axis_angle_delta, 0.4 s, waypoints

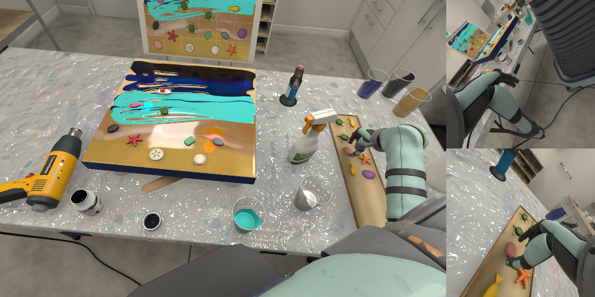R 292 -617 38, 0 0 -100, 82 -58 0, 26, tips 13 13 105, 13 66 105, 5 37 62. L 270 518 101, -7 -3 -100, -41 91 0, 81, tips 13 16 100, 18 -95 101, 3 -95 102. Base. Head -25 50. Camera 117 -32 610, 49 -27 -83, -42 -91 5

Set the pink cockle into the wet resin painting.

right position: 0.1 -0.4 -1.7; rotation: 0.01 0.01 1.00 13.0; gripper: 2.6; thumb: 0.0 0.0 0.0; index: 0.0 0.0 0.0; middle: 0.0 0.0 0.0
left position: 0.0 0.0 0.0; thumb: 0.0 0.0 0.0; index: 0.0 0.0 0.0
base: 0.0 0.0 0.0
head: 0.1 -0.1
